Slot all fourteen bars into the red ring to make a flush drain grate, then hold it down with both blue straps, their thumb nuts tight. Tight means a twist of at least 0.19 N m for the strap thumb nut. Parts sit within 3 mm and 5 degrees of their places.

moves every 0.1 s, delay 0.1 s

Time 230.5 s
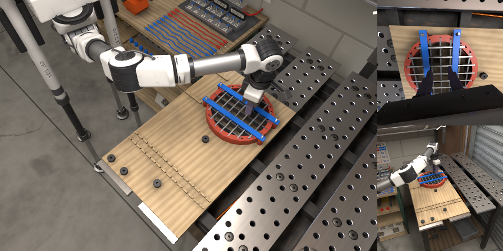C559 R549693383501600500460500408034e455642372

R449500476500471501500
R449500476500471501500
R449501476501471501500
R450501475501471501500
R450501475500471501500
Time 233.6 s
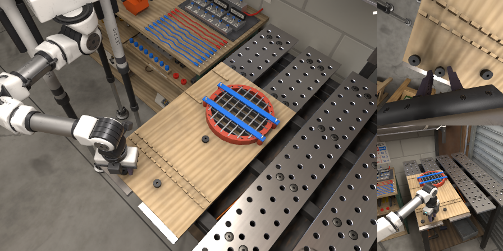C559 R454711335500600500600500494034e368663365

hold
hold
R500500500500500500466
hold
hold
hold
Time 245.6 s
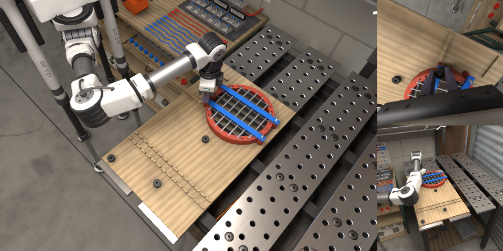C559 R518702401500600500535500594023e438657360

R500500500500560500500
R500500500500560500500
R500500500500560500500e496482503
R500500500500559500500
R500500500500559499500
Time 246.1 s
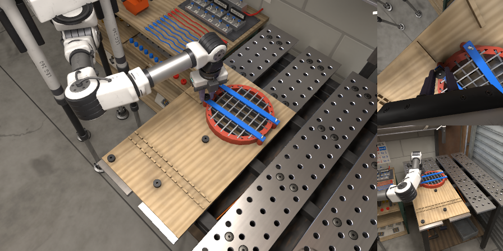C559 R518702401500600500599500514023e437649361

R500500500500560499500
R500500500499560500500
R500500500499560500500e500495502
R500500500500560499500e499500500
R500500500500560499500e499498501
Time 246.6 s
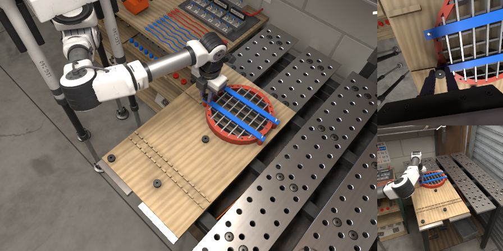C559 R518702401500600501558501419023e436644362

R500500500499559499500e500501500
R500500500499559500500
R500500500500560500500e501500500
R500500500499560500500e501500500
R500500500499560500500e501503499
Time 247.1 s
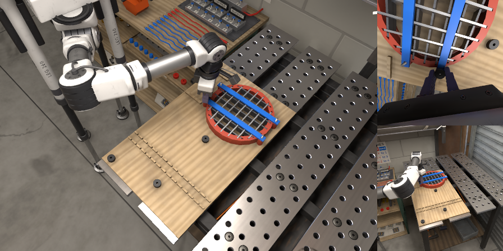C559 R518702401500600500456500410023e436644362

R500500500500560500500e501501500
R500500500500560500500
R500500500499560500500e501501500
R500500500499560500500e501503499
R500500500500559499500
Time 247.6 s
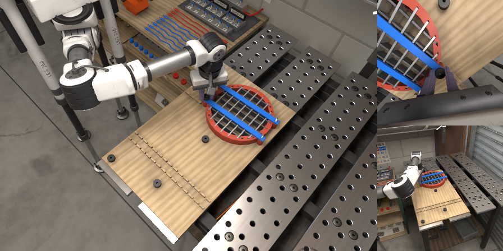C559 R518702401500600500400500497023e436644362

R500500500500559499500
R500500500500556500500
R500500500500536500500
R500500500500514500500
hold
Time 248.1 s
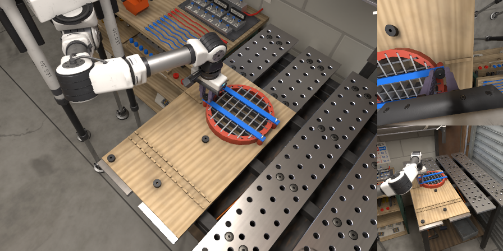C559 R518702401500600500425500566023e435637365

hold
R500500500500496500510
R500500500500490500500
R500500500500471500500
R500500500500452500500
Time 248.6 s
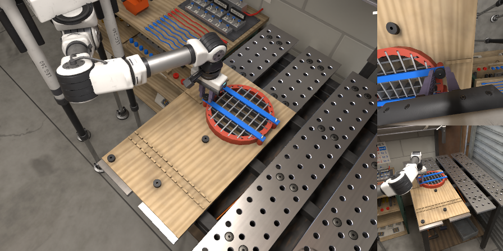C559 R518702401500600500414500550033e435639364

R500500500500443500500e503521493
R500500500500441500500
R500500500500441500500
R500500500500440500500
R500500500500440500500
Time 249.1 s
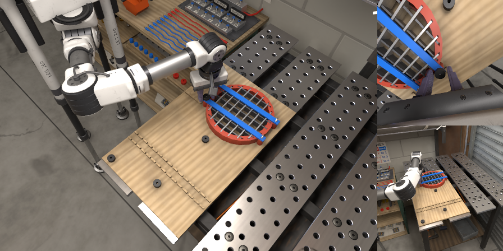C559 R518702401500600500414500449033e436649361

R500501500500441500500
R501500500500441500500
R500500500499441500500
R500500500500441500500e504515498
R500500500500440500500
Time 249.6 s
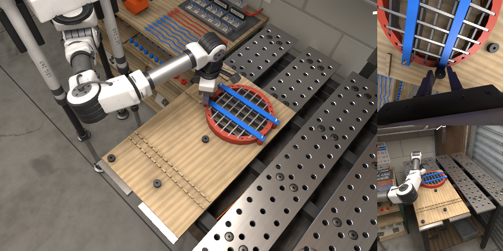C559 R518702401500600500503500400033e438656360

R500500500500440501500
R500500500500441501500e499498500
R500500500500441500500
R500500500500441500500
R500500500500440500500
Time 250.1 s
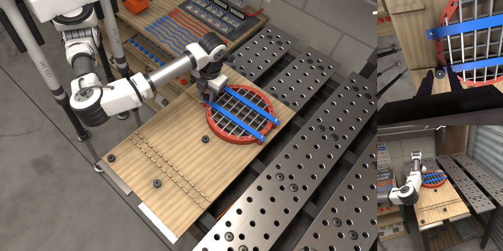C559 R518702401500600500590500456033e438658359

R500500500500440500500e500495501
R500500500500440500500e498491501
R500500500500441501500
R500501500500441501500
R500500500500441500500e498496500
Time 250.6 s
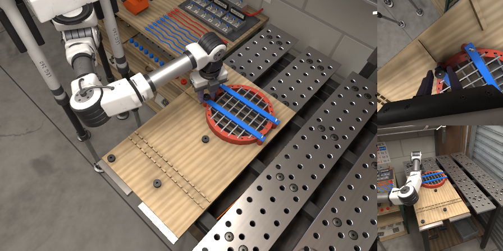C559 R518702401500600500581500558033e439659359

R500500500500440500500
R500499500500440500500
R501501500500441500500
R500500499500445500500
R499500500500464501500
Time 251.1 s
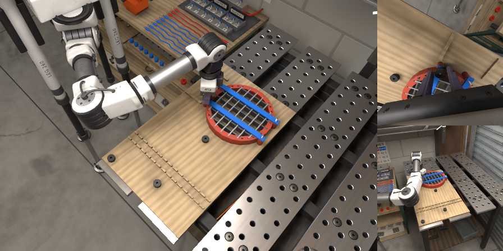C559 R519702401500600501489500599033e439661359

hold
R500500500499498500500
hold
R500500500500501500467
R500500500500504500500
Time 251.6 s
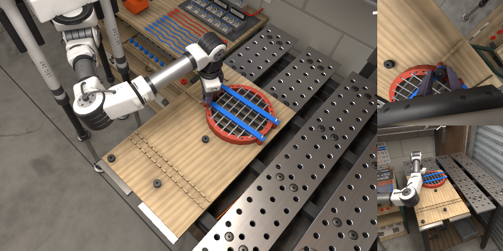C559 R518702401500600500477500597033e439661359

R500500500500510500500
R500500500500528500500
R500500500500547500500
R500500500500557499500
R500500500500560499500
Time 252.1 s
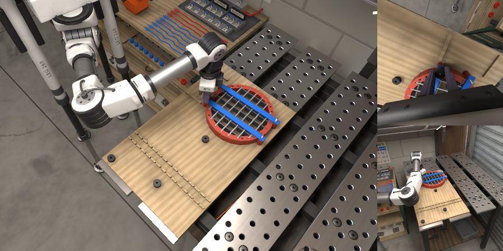C559 R518702401500600500536500593024e438658360

R500500500500560500500
R500500500500559500500
R500500500500559499500
R500500500500560499500
R500500500500560499500
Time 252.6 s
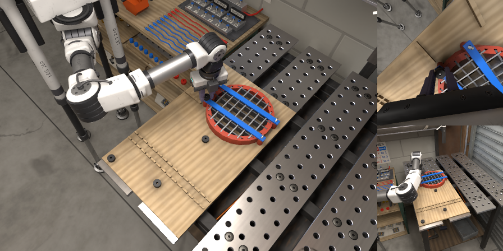C559 R518702401500600500599500512024e437651361

R500500500500559499500
R500500500500559499500
R500500500500560499500
R500500500499560499500e497488503
R500500500499559499500e500497501
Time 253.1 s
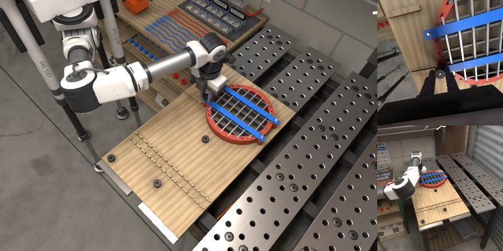C559 R518702401500600500557500418024e436644362

R501500500499559500500
R501500500499559500500e501500500
R501500500499560499500e500500500
R500500500499560499500e500503499
R500500500499559500500e500501500
